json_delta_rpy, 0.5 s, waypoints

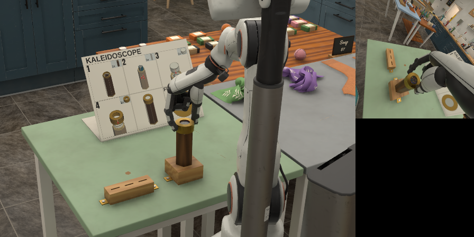R 505 -209 191, 0 0 -100, 82 58 0, 14, tips -7 43 177, 48 93 178, 9 63 99, -14 58 88, -31 58 80. Camera -621 920 1043, 63 -62 -47, -69 -72 2

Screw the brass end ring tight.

{"arm": {"position": {"x": 0.2, "y": 1.0, "z": -0.2}, "rotation": {"roll": -0.1, "pitch": 0.2, "yaw": -0.1}, "grip": 0.06, "thumb": {"thumb_x": 27.9, "thumb_y": 5.0, "thumb_z": -2.0}, "index": {"index_x": -22.5, "index_y": -2.0, "index_z": -2.2}, "middle": {"middle_x": 0.0, "middle_y": 0.0, "middle_z": 0.1}, "ring": {"ring_x": -0.1, "ring_y": -0.1, "ring_z": -1.0}, "little": {"little_x": 0.3, "little_y": 0.0, "little_z": 0.2}}}
